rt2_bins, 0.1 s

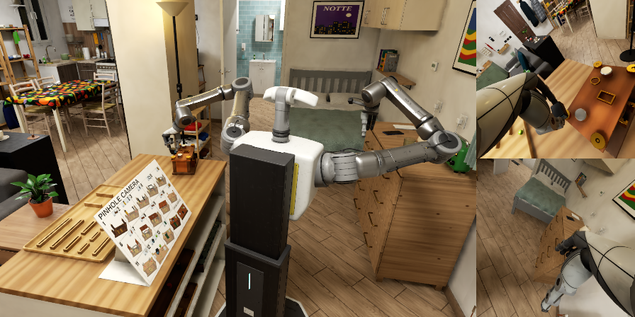R 546 -238 327, 0 0 -100, 100 0 0, 104, tips 9 -10 133, 25 112 135, 7 113 135, -11 113 131. L 207 679 164, 1 -1 -100, 4 -100 1, 16, tips 15 -29 134, 17 -74 135, 7 -48 68, -11 -47 60. Base. Camera -930 -368 808, 79 44 -42, 49 -87 0

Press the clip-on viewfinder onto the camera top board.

0 128 128 128 128 128 128 0 128 128 128 128 128 128 128 128 128 128 128 128 141 128 129 128 127 141 254 128 128 128 128 128 128 128 128 128 128 128 128 128 128 128
